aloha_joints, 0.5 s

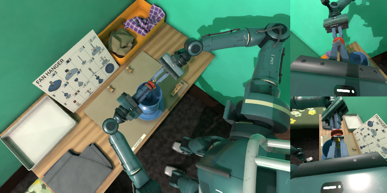R joints 96 97 -104 125 127 -35 -74, 407 -267 369, 50 71 -50, 86 -37 34, 12. L joints 46 -11 -37 63 105 -74 -120, 428 -215 370, -38 -92 -1, -63 27 -72, 9. Torso joints 505. Base. Camera 347 18 1059, 10 -28 -95, -94 -34 0
[0.794, -0.187, -0.650, 1.104, 1.827, -1.287, -2.095, 0.08, 1.681, 1.697, -1.808, 2.187, 2.222, -0.609, -1.285, 0.11, 0.505, 0.000, 0.000, 0.000]

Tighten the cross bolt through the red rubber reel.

[0.780, -0.212, -0.608, 1.097, 1.785, -1.320, -2.671, 0.00, 1.680, 1.696, -1.808, 2.187, 2.220, -0.606, -1.282, 0.00, 0.505, 0.000, 0.000, 0.000]
